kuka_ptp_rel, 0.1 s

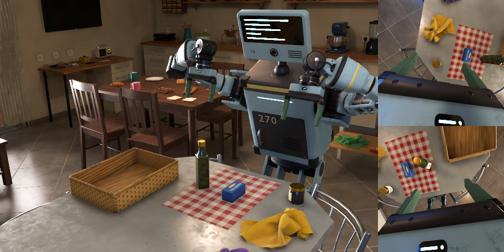R joints 140 43 -81 106 106 -106 66, 446 -201 1252, 26 -1 -97, 0 -100 1, 110. L joints 136 53 -79 110 95 -100 58, 478 260 1240, 42 -1 -91, 0 -100 1, 110. Torso joints 456. Base. Camera 1781 793 1685, -74 -59 -32, -61 79 -3

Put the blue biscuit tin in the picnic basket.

R: PTP_REL {A1 0.03, A2 -0.19, A3 -0.08, A4 -0.13, A5 -0.01, A6 0.02, A7 0.03}
L: PTP_REL {A1 -0.06, A2 0.12, A3 -0.01, A4 -0.06, A5 -0.03, A6 0.06, A7 -0.16}
SET_base({forward -0.2, left -0.4, turn_left 0.00})
